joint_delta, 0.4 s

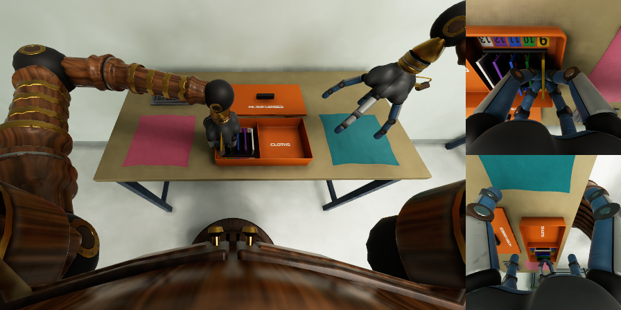R joints 83 81 -76 120 100 -99 -97, 520 -417 1060, 0 22 -97, -71 68 16, 195, tips 0 -110 179, 109 0 179, 0 109 179, -109 0 179. L joints 32 88 -101 131 73 -85 55, 504 37 917, 15 1 -99, -71 70 -10, 11, tips 0 15 178, 15 -1 178, 1 -15 178, -15 1 178. Torso joints 300. Base. Head 0 61. Camera 101 -3 1526, 48 0 -88, 0 -100 0

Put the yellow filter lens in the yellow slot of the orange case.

Ri500500500m500500500r500500500 L504491507477541503469489t500498499i497503498m497502499r502496499 B500500500
